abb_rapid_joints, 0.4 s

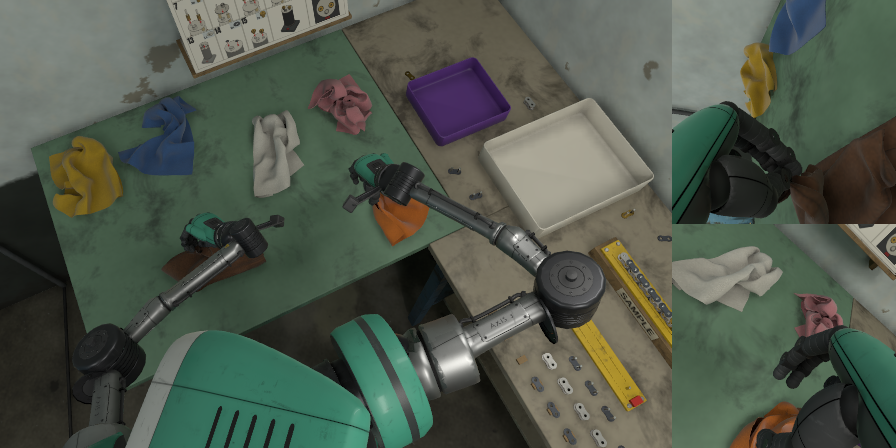R joints 39 103 -49 123 71 -41 36, 423 -391 994, 0 0 -100, 100 1 0, 46, tips 15 17 124, 24 77 125, 7 77 125, -10 41 66, -22 39 60. L joints 62 2 -80 80 11 -112 68, 491 -11 914, -2 48 -88, -98 -20 -9, 0, tips 14 -53 119, 23 -55 126, 4 -58 126, -13 -49 122, -28 -52 109. Torso joints 310. Base. Camera -27 -108 2042, 35 -16 -92, -43 -90 0
T_ROB_R: MoveAbsJ [39.0,102.9,-48.5,123.4,70.5,-41.5,35.8], vmax, fine, tool0;
T_ROB_R: g_MoveTo 45.5;
T_ROB_R: Set_thumb [14.8,16.5,124.4];
T_ROB_R: Set_index [23.7,77.0,125.3];
T_ROB_R: Set_middle [6.6,77.1,125.3];
T_ROB_R: Set_ring [-10.1,40.6,65.9];
T_ROB_R: Set_little [-21.5,38.7,59.8];
T_ROB_L: MoveAbsJ [62.4,1.5,-80.2,80.3,10.5,-111.6,67.8], vmax, fine, tool0;
T_ROB_L: g_MoveTo 0.0;
T_ROB_L: Set_thumb [13.7,-53.3,118.8];
T_ROB_L: Set_index [22.8,-54.9,125.9];
T_ROB_L: Set_middle [4.4,-58.3,126.5];
T_ROB_L: Set_ring [-12.6,-49.5,121.9];
T_ROB_L: Set_little [-27.6,-51.6,108.9];
Set_torso [309.6];
Set_base [0.0,0.0,0.0];

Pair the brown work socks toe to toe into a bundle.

T_ROB_R: MoveAbsJ [39.0,102.8,-48.6,123.4,70.4,-41.4,35.9], vmax, fine, tool0;
T_ROB_R: Set_thumb [15.0,16.3,124.4];
T_ROB_R: Set_index [23.7,77.1,125.3];
T_ROB_R: Set_little [-21.2,39.1,59.4];
T_ROB_L: MoveAbsJ [63.4,-8.1,-88.6,63.7,12.0,-106.3,66.3], vmax, fine, tool0;
T_ROB_L: Set_thumb [19.2,-72.9,106.9];
T_ROB_L: Set_index [19.2,-33.8,115.8];
T_ROB_L: Set_middle [4.4,-45.4,120.1];
T_ROB_L: Set_ring [-12.6,-49.4,121.9];
T_ROB_L: Set_little [-27.5,-51.9,108.9];
Set_torso [310.4];
Set_base [0.1,0.1,0.0];
